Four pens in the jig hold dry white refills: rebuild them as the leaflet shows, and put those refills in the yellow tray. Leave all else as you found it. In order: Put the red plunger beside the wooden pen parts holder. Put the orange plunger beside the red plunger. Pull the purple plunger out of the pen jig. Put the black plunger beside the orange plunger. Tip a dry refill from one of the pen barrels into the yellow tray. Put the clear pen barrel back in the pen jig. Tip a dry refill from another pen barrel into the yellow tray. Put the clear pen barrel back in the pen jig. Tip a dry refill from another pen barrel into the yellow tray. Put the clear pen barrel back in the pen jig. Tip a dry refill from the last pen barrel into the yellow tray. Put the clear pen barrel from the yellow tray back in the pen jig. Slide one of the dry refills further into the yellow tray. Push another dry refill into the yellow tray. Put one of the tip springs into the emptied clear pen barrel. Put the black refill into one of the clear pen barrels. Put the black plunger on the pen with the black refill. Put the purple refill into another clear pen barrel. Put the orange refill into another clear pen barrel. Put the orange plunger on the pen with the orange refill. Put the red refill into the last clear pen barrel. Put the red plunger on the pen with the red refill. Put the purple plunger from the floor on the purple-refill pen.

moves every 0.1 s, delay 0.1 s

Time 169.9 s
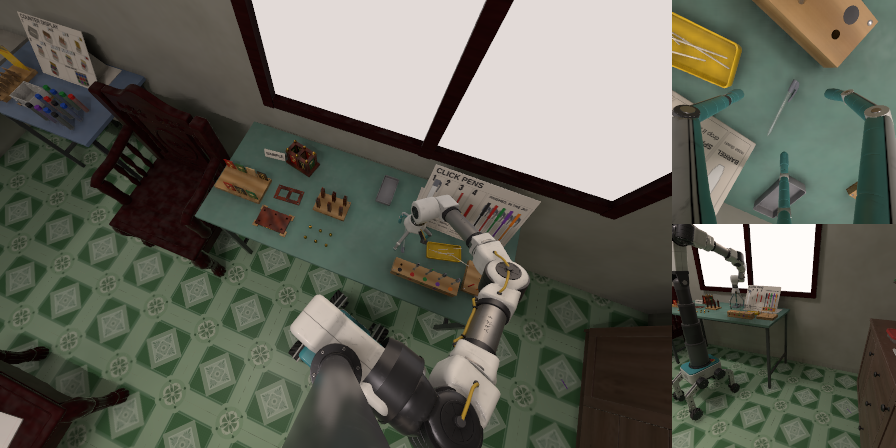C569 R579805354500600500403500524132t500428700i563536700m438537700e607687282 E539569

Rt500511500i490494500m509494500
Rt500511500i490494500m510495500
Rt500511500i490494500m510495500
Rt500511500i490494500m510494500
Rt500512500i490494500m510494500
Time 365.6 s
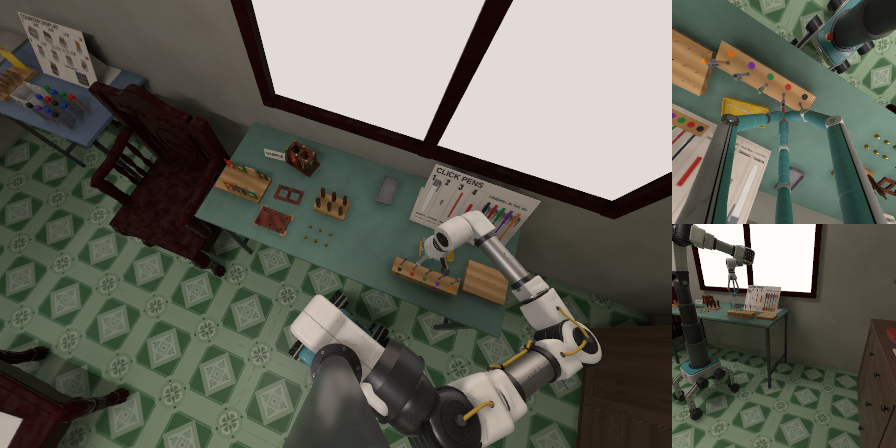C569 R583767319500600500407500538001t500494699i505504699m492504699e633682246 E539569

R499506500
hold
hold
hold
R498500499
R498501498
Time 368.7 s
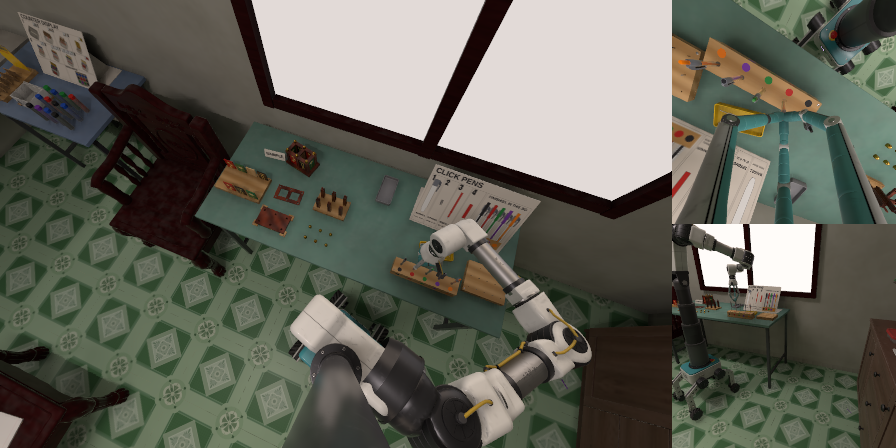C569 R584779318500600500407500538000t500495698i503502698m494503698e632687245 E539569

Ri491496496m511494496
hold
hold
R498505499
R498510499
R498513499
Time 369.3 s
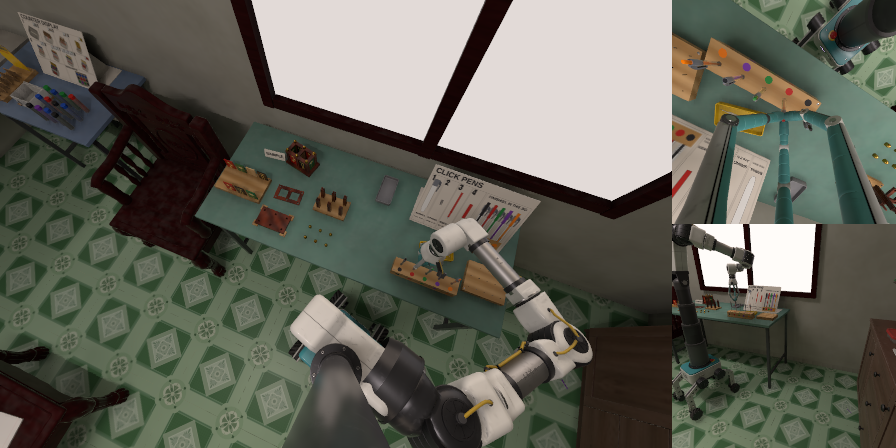C569 R584778318500600500407500538000t500494698i504503699m492504699e632687245 E539569

R498510500t500506498i492496497m510494496
R498506499t500502499i497499499m503498499
Rt500499500i501500500m499500500
Rt500499500i501501500m499501500
Rt500498500i502501500m499501500
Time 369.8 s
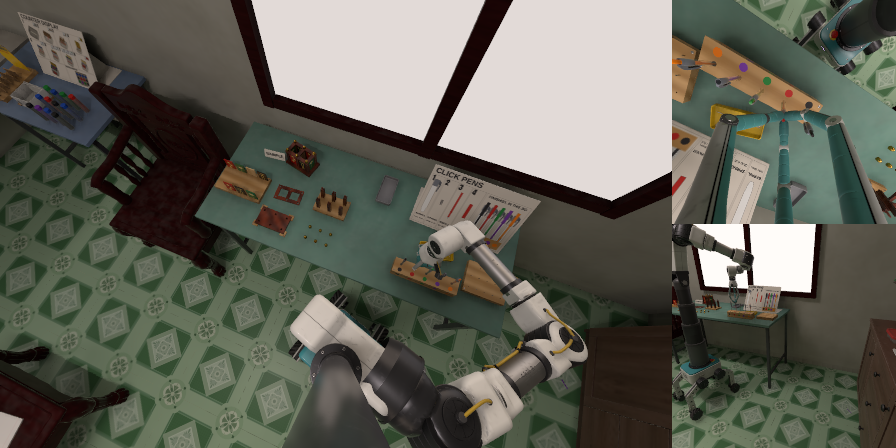C569 R583782318500600500407500538003t500493699i505503699m491505699e631689245 E539569

R499500500t500498500m498501500
Rt500495500i506503500m496503500
Rt500494500i507504500
Rt500495500
Rm499500500
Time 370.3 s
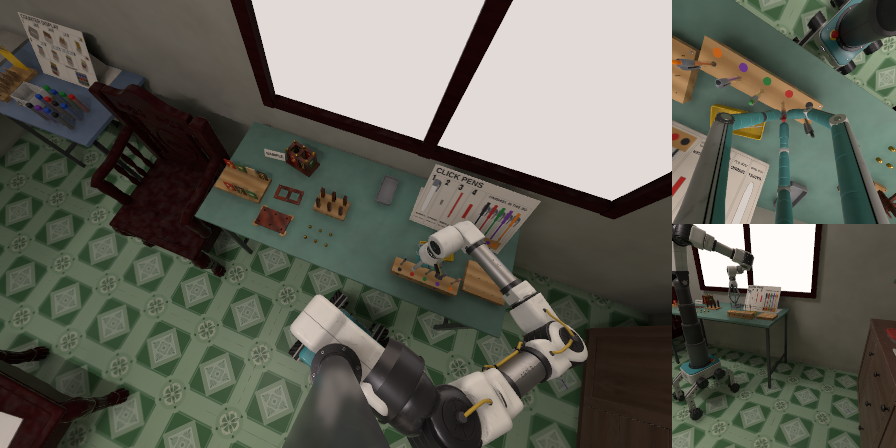C569 R584783318500600500407500538015t500487699i511507699m487508700e631689245 E539569

R498497500t500496501i503501501m498501500
R499487500t500496501i503502501m497501500
R500474499i503501500
R508461493
R517454486e516473480
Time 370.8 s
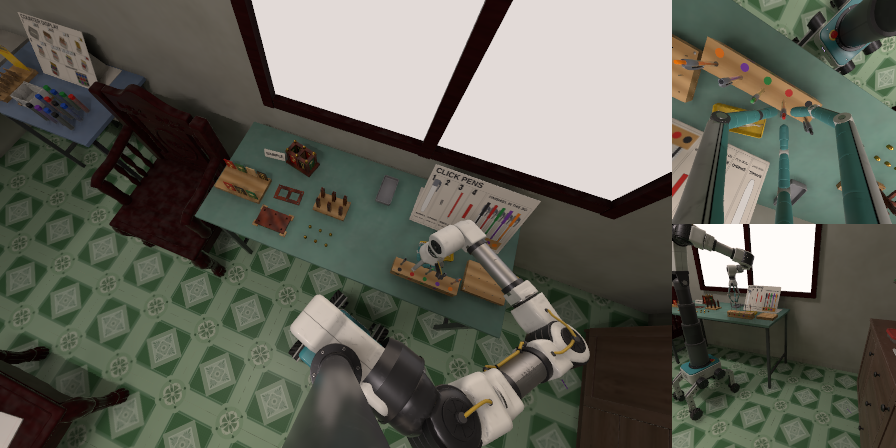C569 R584779317500600500407500538025t500481700i516509700m484509700e631688245 E539569

R531455477
R540461470
R545469466
R544473467
R535479474
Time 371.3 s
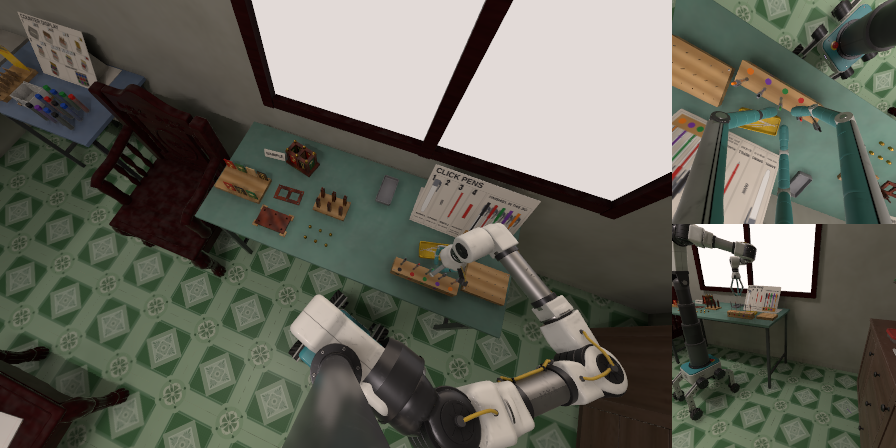C569 R597762308500600501407500538025t500481700i517509699m483509700e639677231 E539569

R525485481
R513491490
R505495496
hold
hold
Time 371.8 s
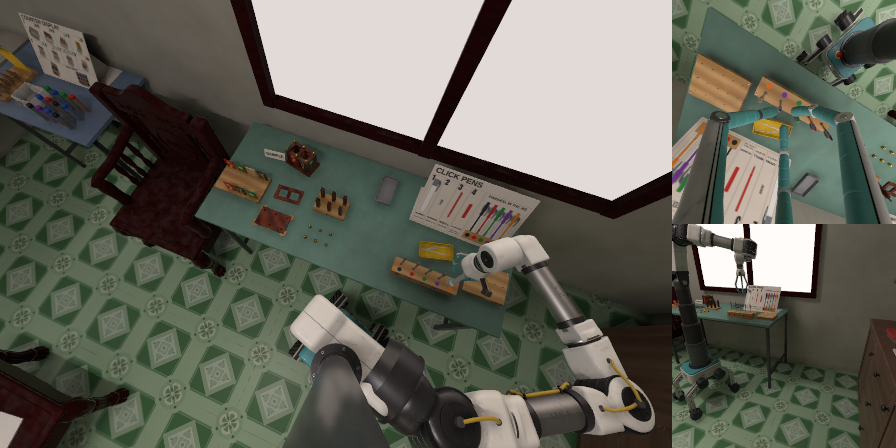C569 R607756301500600500407500538025t500481700i517509699m483509700e640672219 E539569

hold
E494499
E478497
E452493
E421489
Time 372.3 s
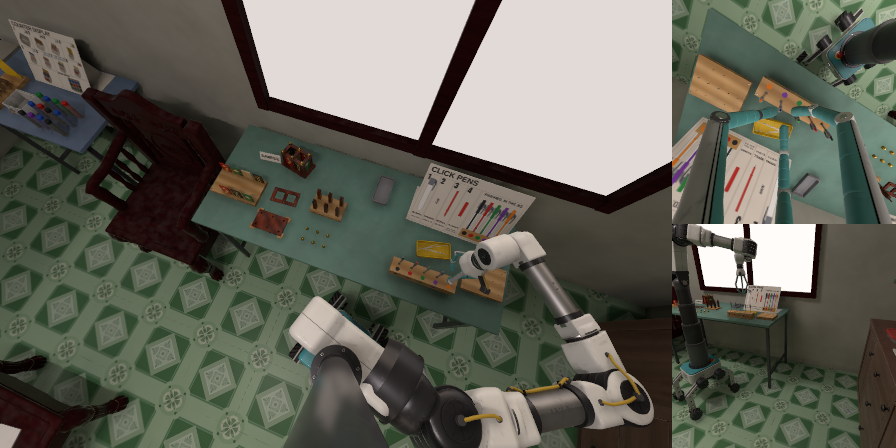C568 R604756305500600500406500534025t500481700i517509699m483509700e641672226 E537568

E392485
E367481
E347479
E334477
E329476
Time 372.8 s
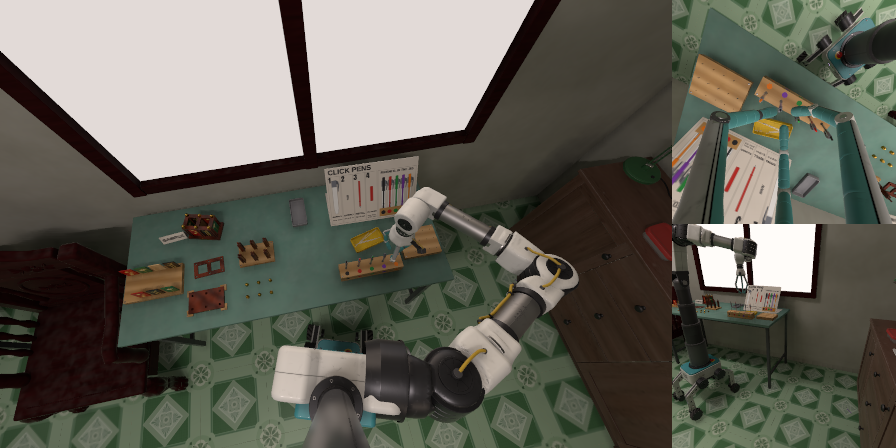C563 R546758351500600500404500472025t500481700i517509699m483509700e622673307 E501563

E331476
E341477
E357480
E380483
E409487
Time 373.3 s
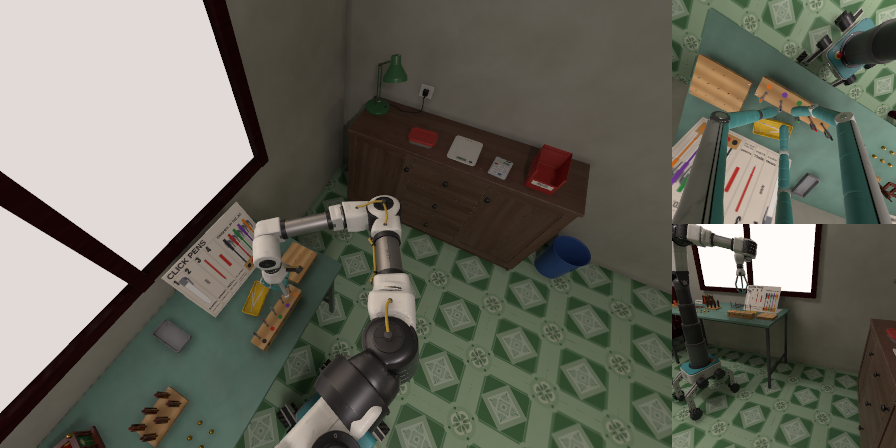C557 R445759343500600500457500410025t500481700i517509699m483509700e528675371 E452557

E441492
hold
hold
hold
hold
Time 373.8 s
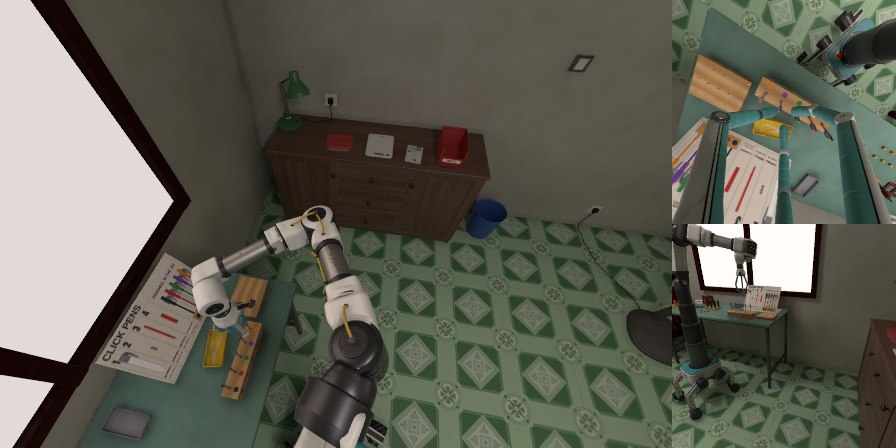C555 R418760323500600500482500402025t500481700i517509699m483509700e491676373 E437554

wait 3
B500499500
B502495498
B503489496
B505482494
B506476492
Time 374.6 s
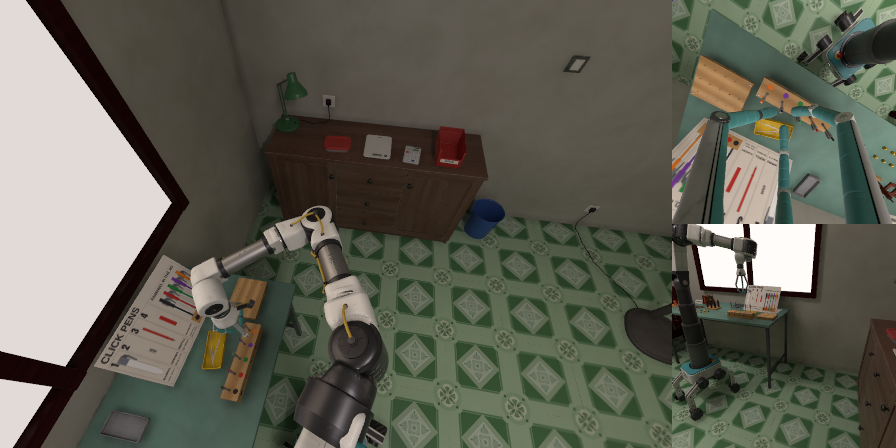C554 R419760324500600500483500402025t500481700i517509699m483509700e492676375 E437554

B508470490
B509465488
B510460486
B512456485
B513452483
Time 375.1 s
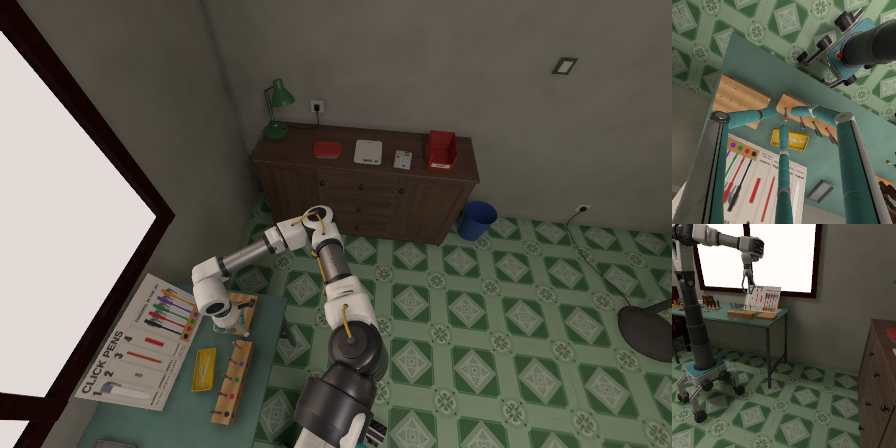C554 R419760325500600500482500402025t500481700i517509699m483509700e493676375 E437554

B514448481
B515443480
B516439479
B516436478
B516434477
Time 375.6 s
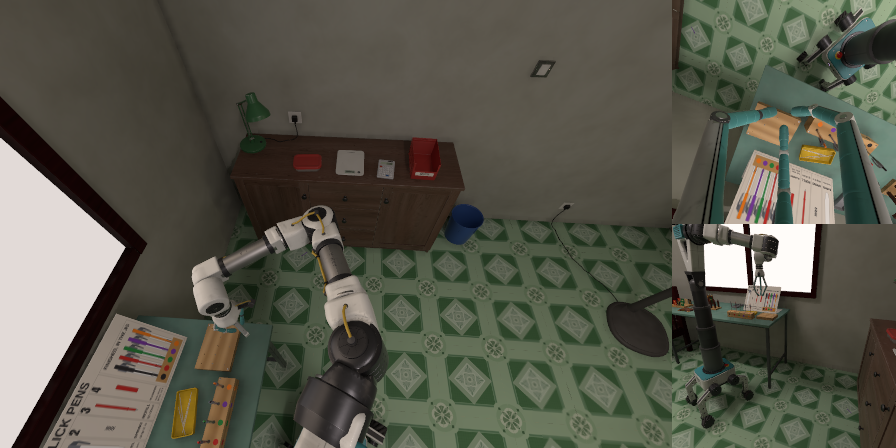C554 R419760325500600500483500402025t500481700i517509699m483509700e493676375 E437554

B517432477
B518430476
B518429475
B518429475
B518429475
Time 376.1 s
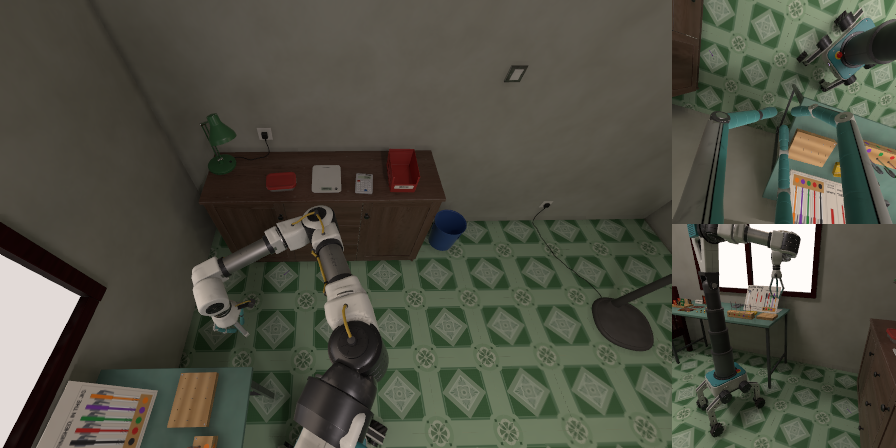C554 R419760324500600500482500402025t500481700i517509699m483509700e492676374 E437554

B518429475
B518430476
B518431476
B517433477
B516435478
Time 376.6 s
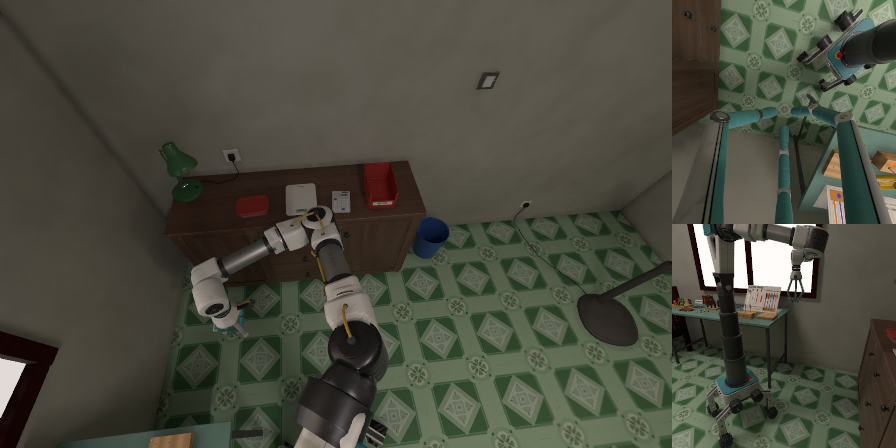C555 R418760323500600500482500402025t500481700i517509699m483509700e491676373 E437554

B516438479
B515442479
B514446481
B513449482
B512453484
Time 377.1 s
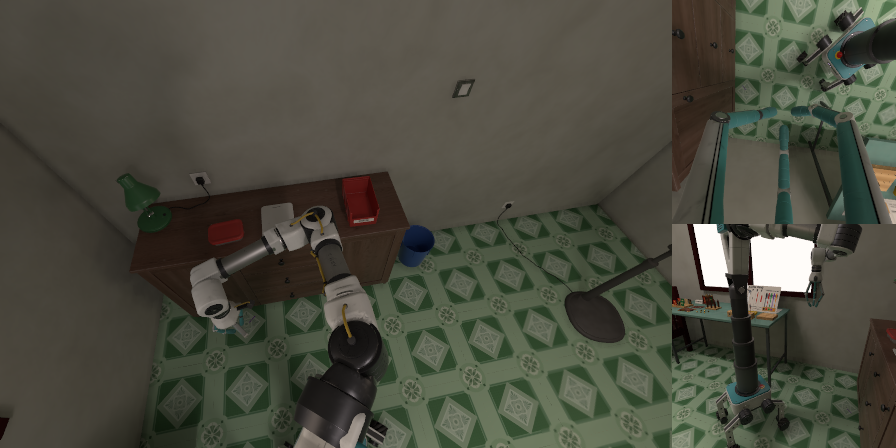C555 R418760322500600500482500402025t500481700i517509699m483509700e490676371 E437554

B511459486
B510464488
B508469489
B507474491
B505480493
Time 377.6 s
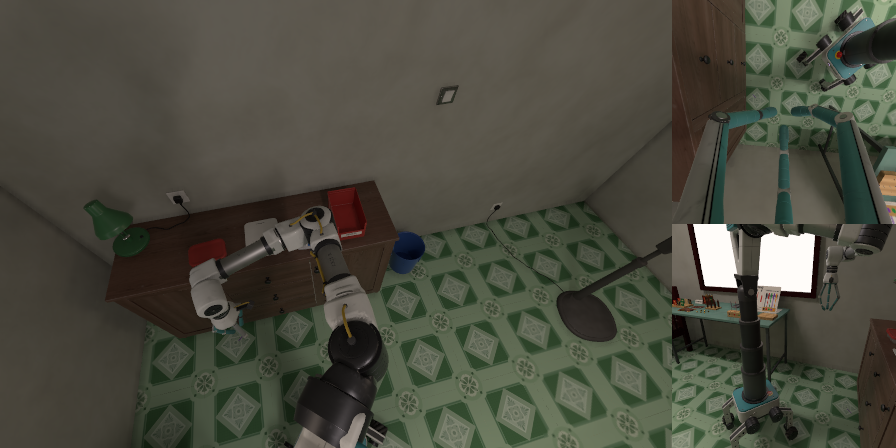C555 R417760322500600500483500402025t500481700i517509699m483509700e489676371 E437554

B504486495
B502492497
hold
hold
hold
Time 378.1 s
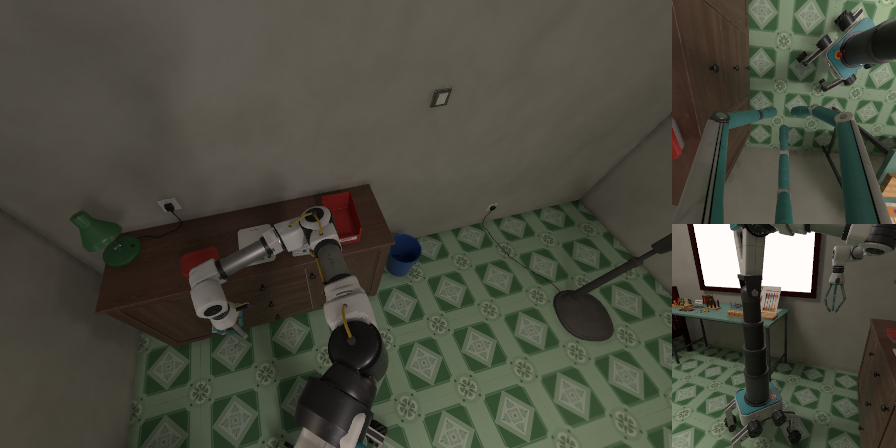C555 R417760321500600500483500402025t500481700i517509699m483509700e489676370 E437554

hold
hold
hold
R501499499
R501500496499500500500
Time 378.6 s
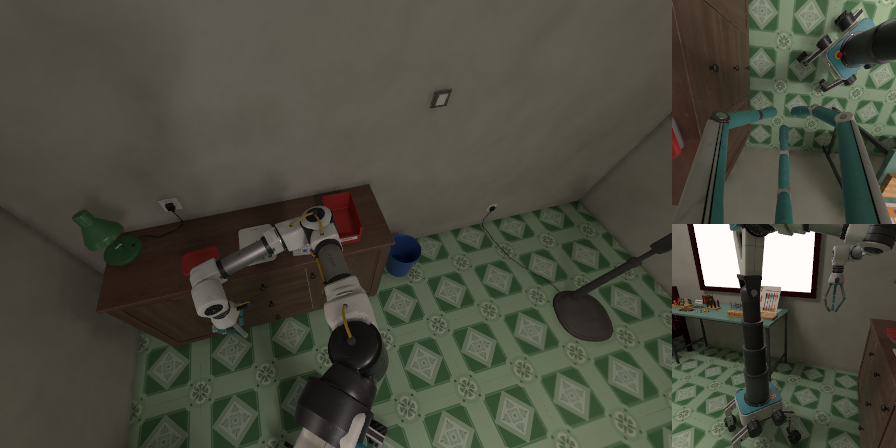C555 R418760323500600500482500402025t500481700i517509699m483509700e490676373 E437554

R502501492496500500500
R503502486493500499500
R504504480489501499500e507503501
R504504473485501499500e508503501
R503504468481503499500e510505501
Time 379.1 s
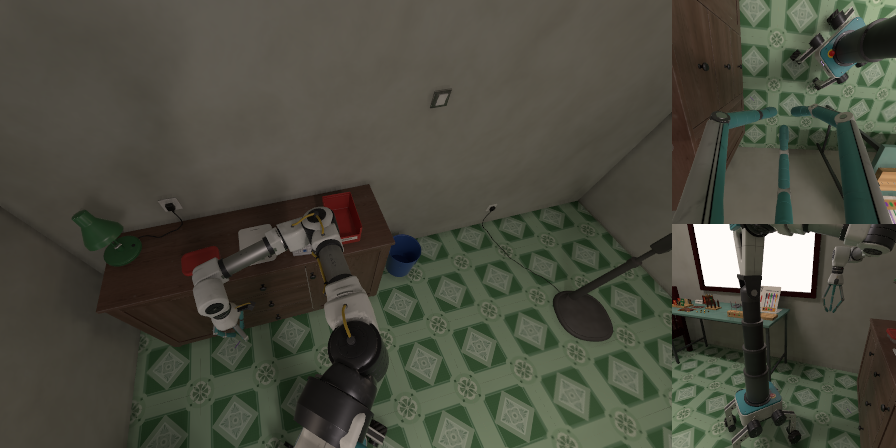C555 R419761319501600493482493402025t500481700i517509699m483509700e491677372 E437554

R500502462477504500500e513508501
R495500455473508501500e513512500
R486496448469512504500e514515499
R475491445466517505500e514521497
R464485447464522506500e515526495
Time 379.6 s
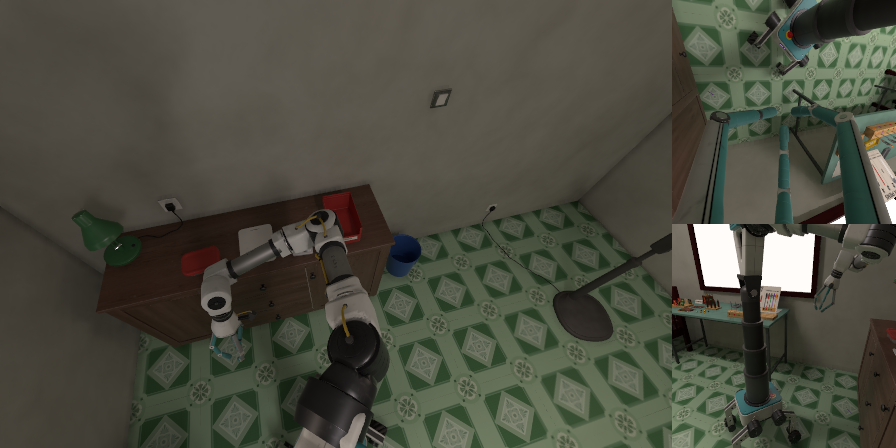C555 R417761300498592460475461411025t500481700i517509699m483509700e494680372 E437554

R454482457463528506500e516528494
R445482472463534505500e518530493
R438486493465541504500e521531492
R435496516468546501500e523532490
R437511541471551497500e525532489
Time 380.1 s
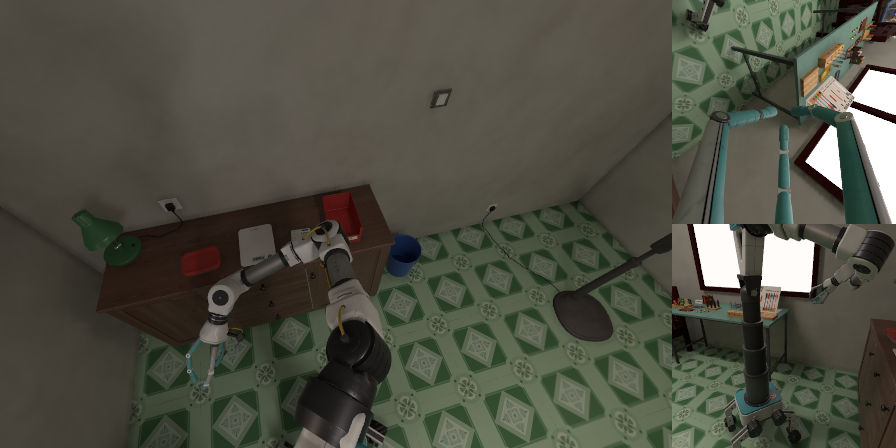C555 R396753282468560426452423459025t500481700i517509699m483509700e499691370 E437554

R444531563475554494500e526533487
R454556578483555492500e524537483
R468583579495550492500e518544476
R485605568507541490500
R505622552517531486500e507555462
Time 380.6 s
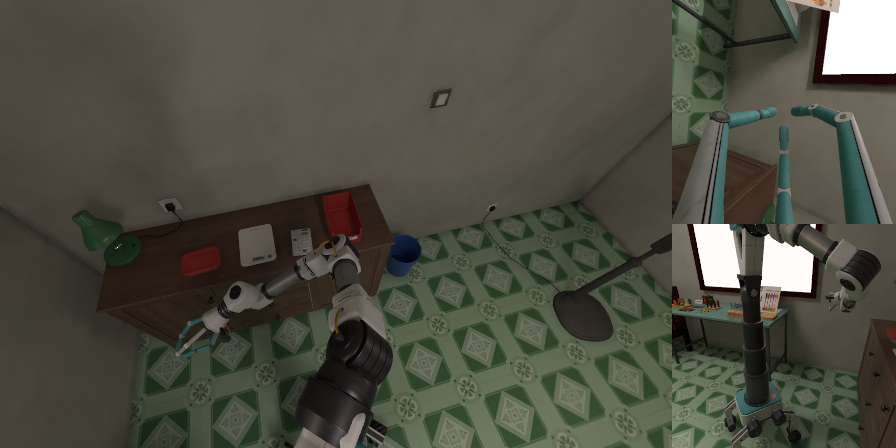C555 R369767309424543452441424526026t500481700i517509699m483509700e506705364 E437554

R527632538521524480500e507555457
R552638523522517473500e509553454
R574637511521512467500e510548453
R585625504518509463500e509542454
R575593508513510464500e503533460
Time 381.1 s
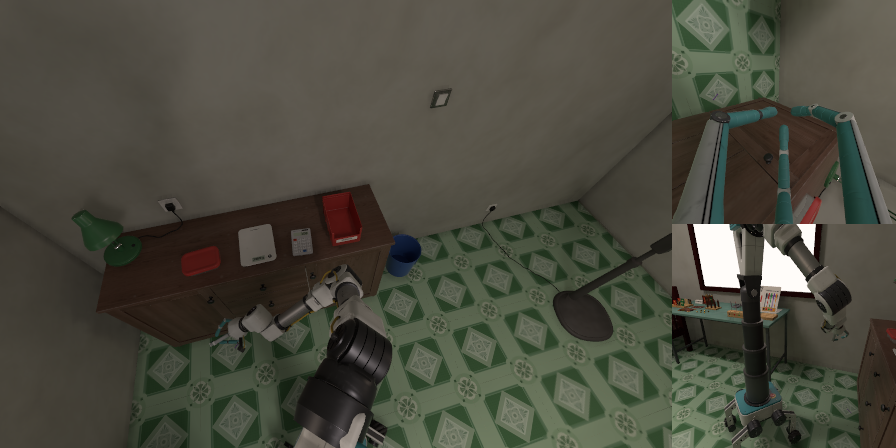C555 R382824328431572493429436529026t500481700i517509699m483509700e509726347 E437554

R550553519508513469500e494523470
R528520527504515474500e487514479
R517503527501515478500e484509485
R515496519498514480500e484507487
R515493511496512482500e485506489
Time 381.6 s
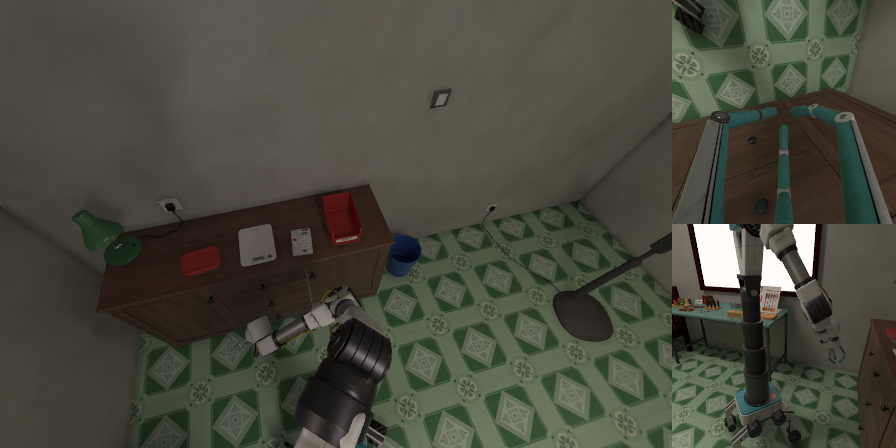C555 R406850338468594510413467538026t500481700i517509699m483509700e508736335 E437554

R516493503494509483500e486505490
R515493498493507485500e487504491
R514493495493505487500e489503493
R511493494494504490500e491502494
R509494494496502492500e493502496
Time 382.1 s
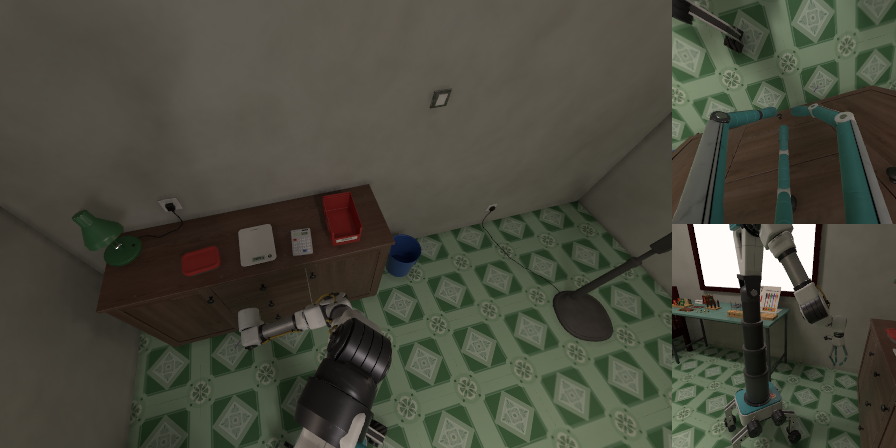C555 R414848340492600504414491551026t500481700i517509699m483509700e503738331 E437554

R506496495497501495500e495501497
R503497497
hold
R501498499
hold
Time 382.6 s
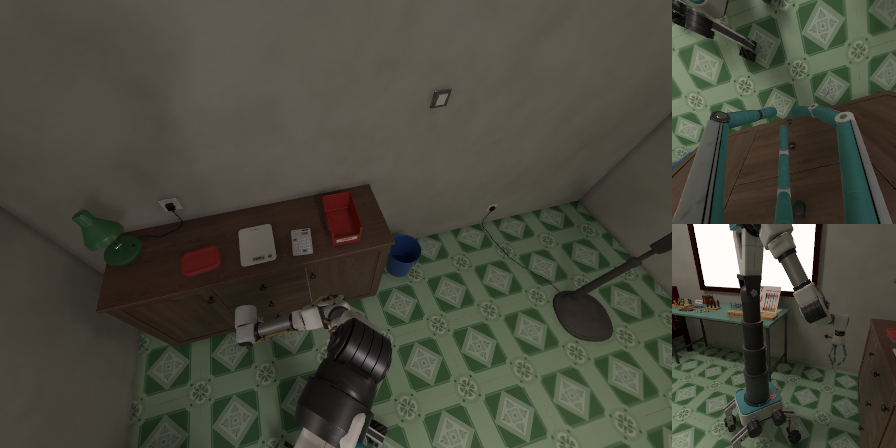C555 R417847338500600500415500553026t500481700i517509699m483509700e501739330 E437554

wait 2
B503501500
B511504500
B522508500
B534512499
B544515499
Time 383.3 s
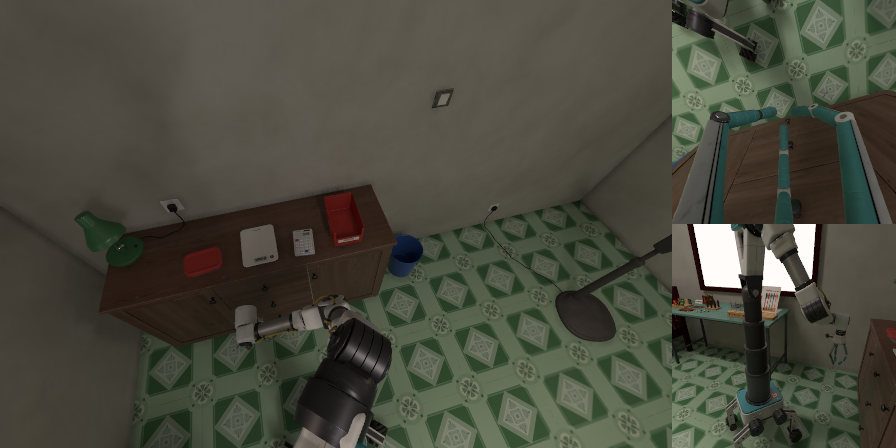C555 R415846338499600500415499553026t500481700i517509699m483509700e499739329 E437554

B552517500
B558519500
B562521499
B565522499
B565521500
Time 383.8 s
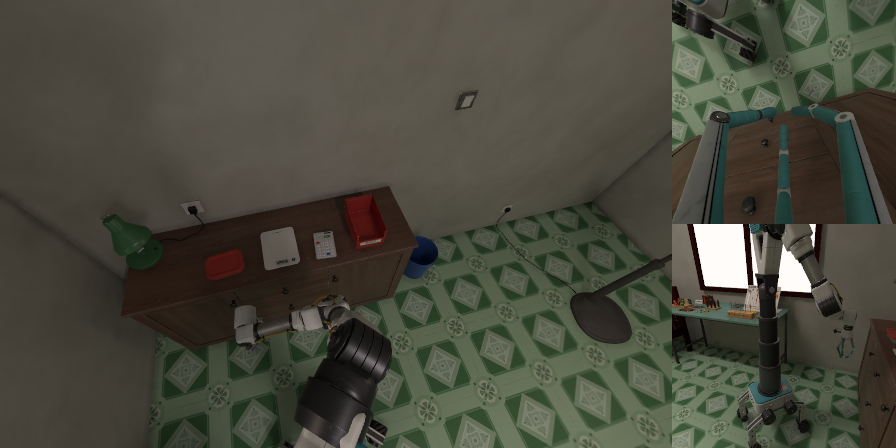C555 R416846338500600500415500553026t500481700i517509699m483509700e501739329 E437554

B562520500
B557519499
B551517499
B543514500
R501499499 B533511500
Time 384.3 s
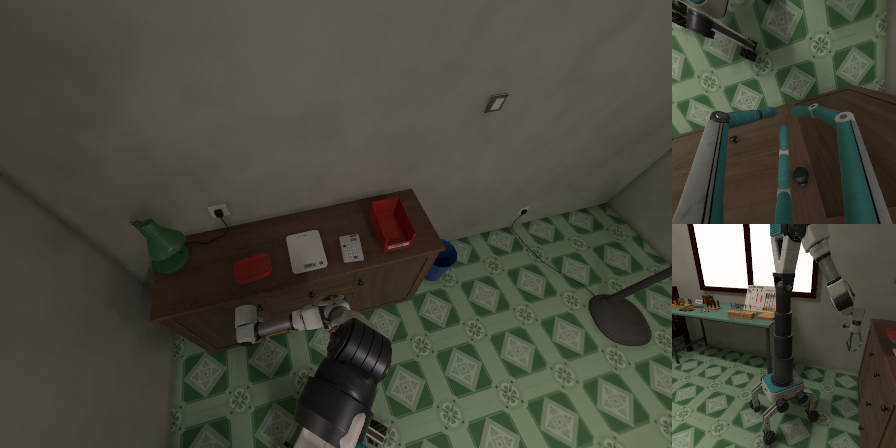C555 R418847339500600500415500553026t500481700i517509699m483509700e502739330 E437554

B522508500
R502499499500501500500 B511504500
hold
hold
hold
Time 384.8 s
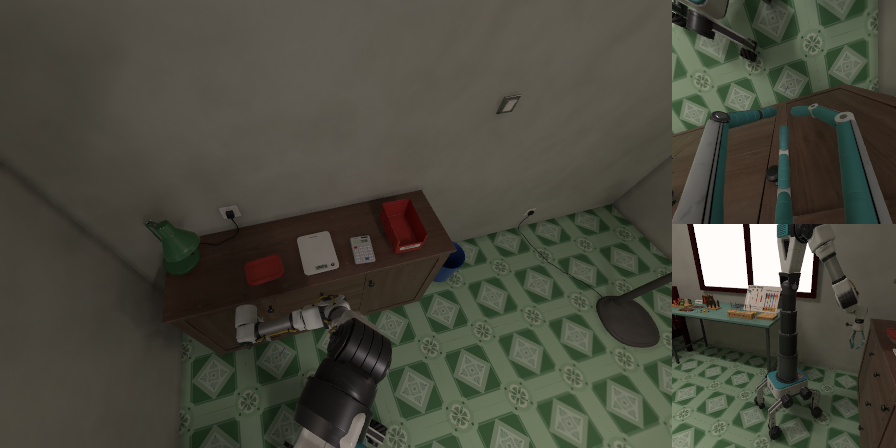C554 R418847339500600500415500553026t500481700i517509699m483509700e503739331 E437554

hold
hold
hold
hold
R500498499
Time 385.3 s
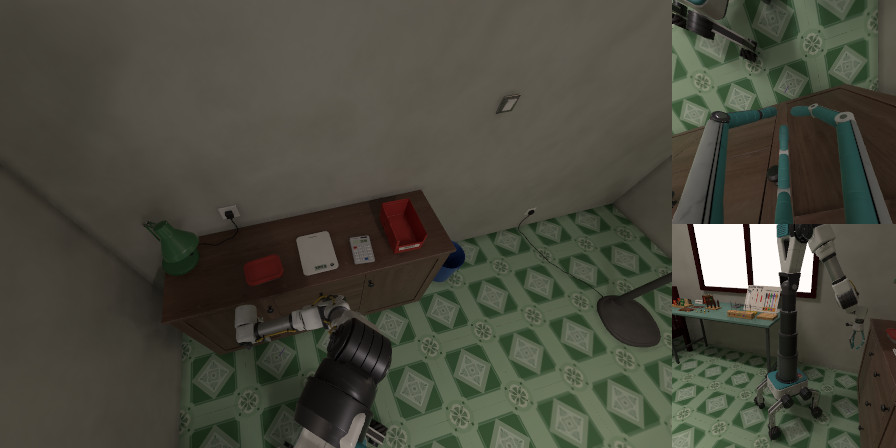C555 R417847339500600500415500553026t500481700i517509699m483509700e501739330 E437554

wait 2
R501499499
R501501499
R501505499e500507497
R500509499e500513496
R500513499e501519496
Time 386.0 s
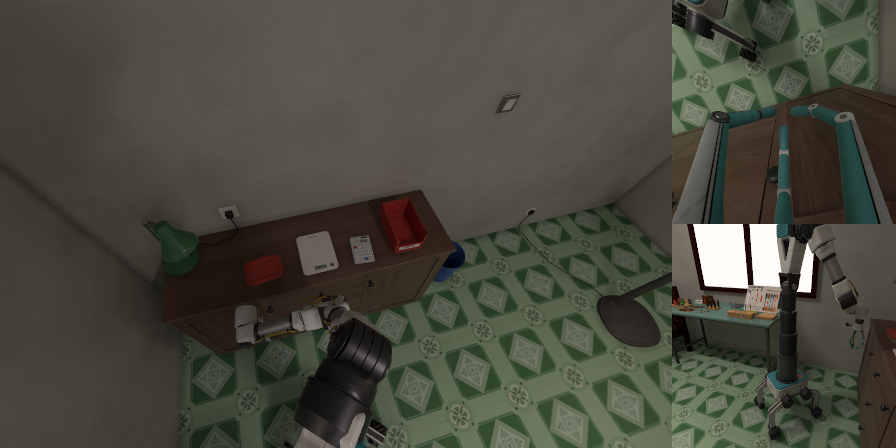C555 R417847338500600500415500553026t500481700i517509699m483509700e501739329 E437554

R500517499e501521496
R500521499e500524496
R500524499e499527495
R500528499e499529495
R501532499e498530494
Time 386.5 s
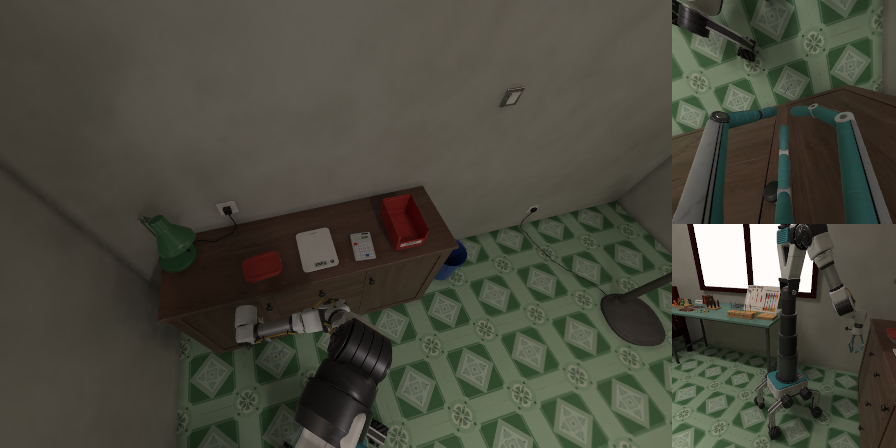C555 R417847338500600500415500553026t500481700i517509699m483509700e502739327 E437554

R501531499e498529496
R501527499e499528497
R500524499e500527498
R500524499e500527498
R500525498e500527498
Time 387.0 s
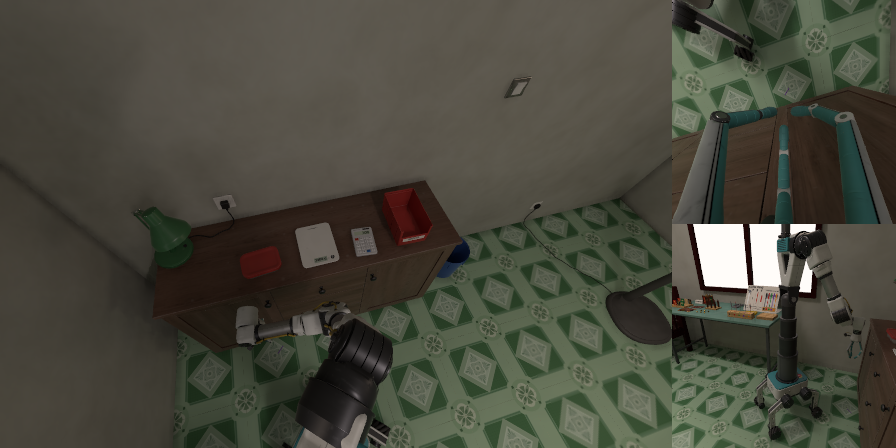C555 R418849338500600500415500553026t500481700i517509699m483509700e502740325 E437554

R501524499e500527499
R501525499e500527499
R501524499e500527499
R501524498e500527499
R501524499e500527499
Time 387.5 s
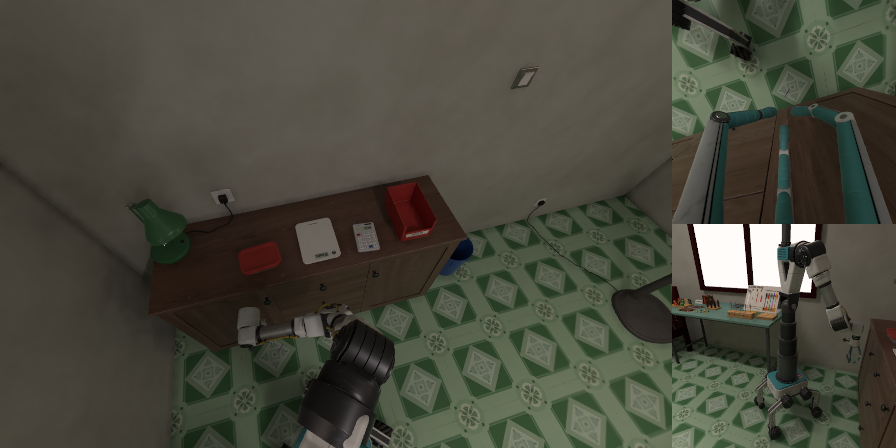C555 R420849337500600500415500553026t500481700i517509699m483509700e503741323 E437554

R501524499e500527500
R501524499e500527500
R500524499e500527500
R501524499e500527500
R501524499e499527500
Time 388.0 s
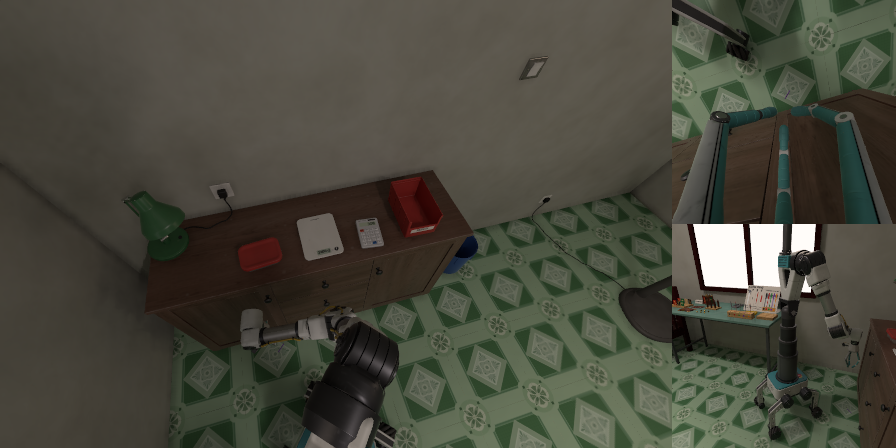C555 R423849335500600500415500553026t500481700i517509699m483509700e507742321 E437554

R501524499e499527500
R501525499e499527500
R501525499500500500500e499527500
R501524499e499527500
R501524499e499527500
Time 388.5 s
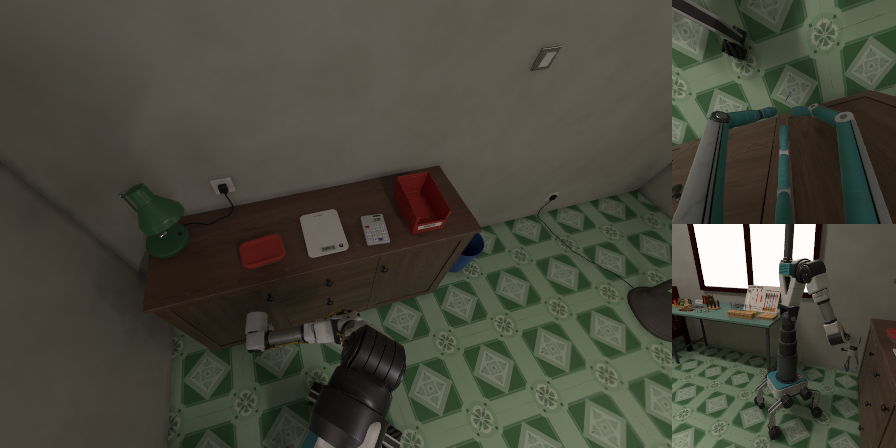C555 R428850333500600500415500553026t500481700i517509699m483509700e512743318 E437554

R501524499e499527500
R501524499e499527501
R501524499500500500500e500527501
R501523499e500527502
R500523500e500527501
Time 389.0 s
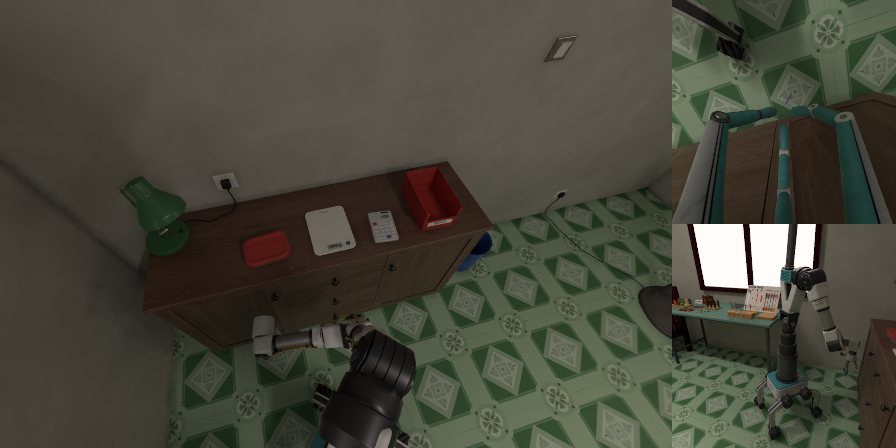C555 R436850329500600500415501553026t500481700i517509699m483509700e520744315 E437554

R500524500e499527501
R500523500e499527501
R501524499e500527501
R501524499e500527501
R501524499e500528501
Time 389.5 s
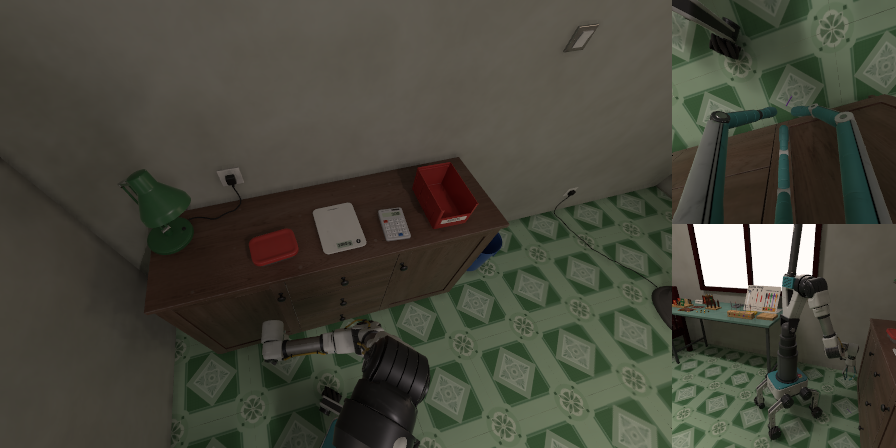C555 R445849324500600499415501553026t500481700i517509699m483509700e530744310 E437554

R500524499e499529501
R500524499e500529501
R501524500e500529501
R500524500e499529500
R500524500e499529500
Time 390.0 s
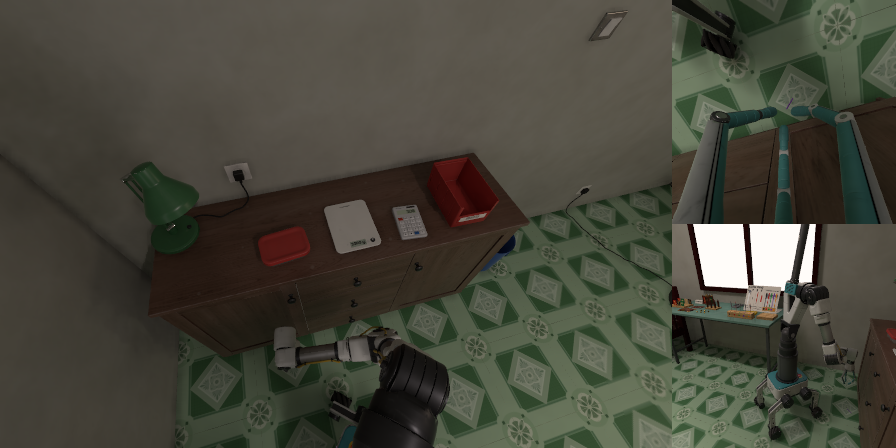C555 R458848318501600499415501553026t500481700i517509699m483509700e543744304 E437554

R499524499e499529500
R499521500e500529501
R499518500e501529501
R499515500e501525501
R499511500e500519499
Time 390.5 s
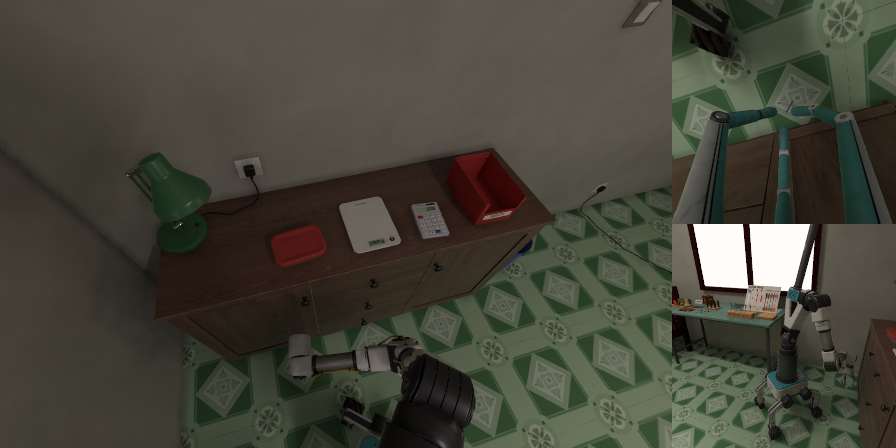C555 R472844310500600499415501553026t500481700i517509699m483509700e558743296 E437554

R499506501e499512498
R499502500
hold
R500500500501500500500
hold
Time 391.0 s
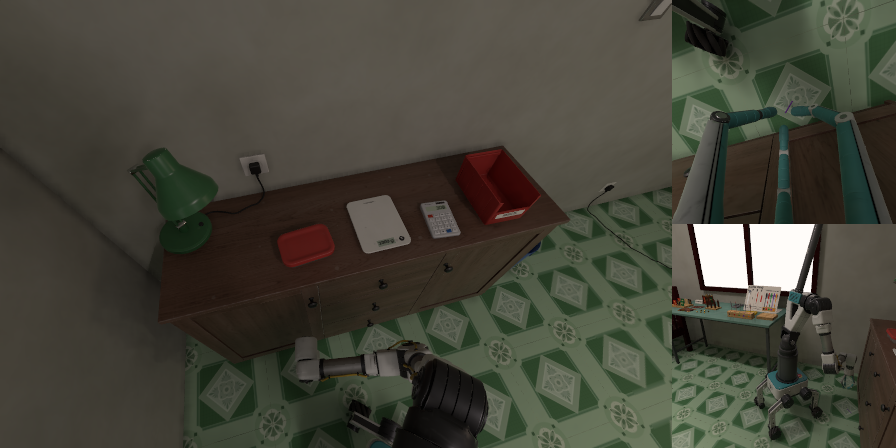C555 R477842308500600500415500553026t500481700i517509699m483509700e563744293 E437554

hold
hold
hold
R502504498e499504497
R503511498e499512495
R504520497499500499500e499522493
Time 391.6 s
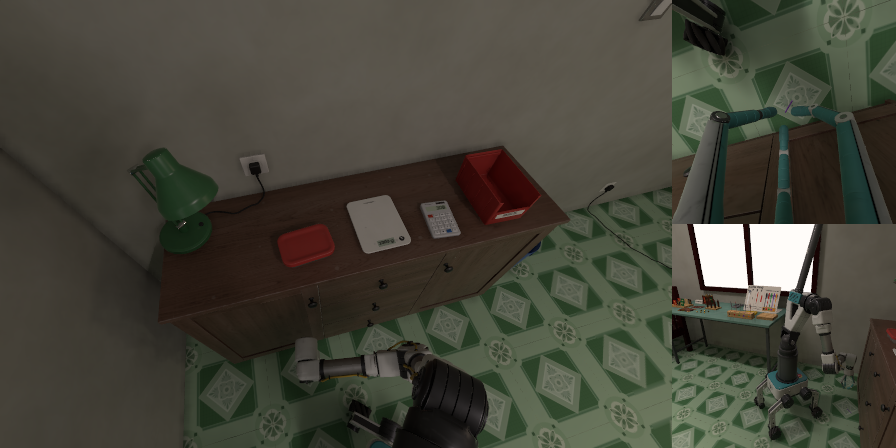C555 R477842308500600500415500553026t500481700i517509699m483509700e564743293 E437554

R504528497e499529492
R503533497e497532492
R502533499e497531493
R501530499e498529495
R501526499e498528497
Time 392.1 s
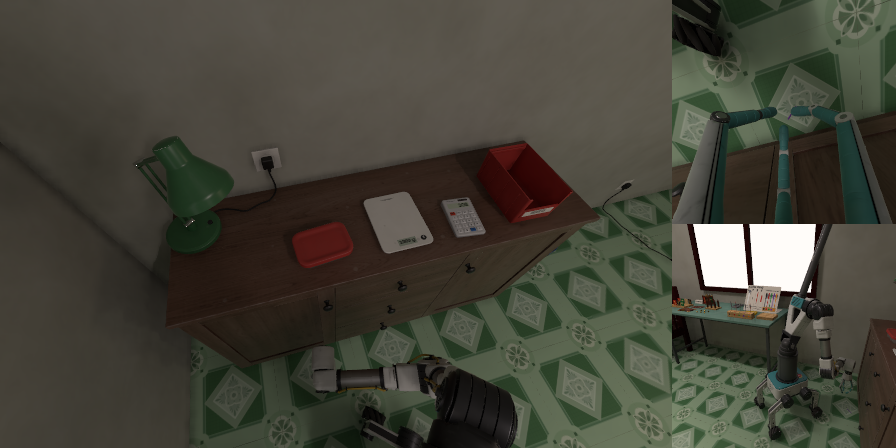C555 R494841299501600499415502553026t500481700i517509699m483509700e579741281 E437554

R501524500500500500500e498528497
R500525500e498528497
R500524500e498528497
R499524500e498528497
R499524501e498528496
